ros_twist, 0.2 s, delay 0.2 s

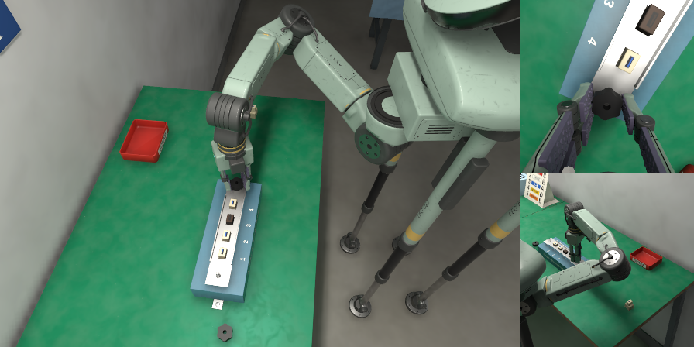R 598 82 100, 0 0 -100, 95 30 0, 33. Base. Camera 528 599 857, 1 -58 -81, -100 1 -2

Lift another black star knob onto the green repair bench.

twist: {linear: {x: 0.001, y: -0.001, z: 0.005}, angular: {x: 0.00, y: 0.00, z: 2.19}}
gripper: {position: 0.000}
cmd_vel: {linear: {x: 0.000, y: 0.000}, angular: {z: 0.00}}
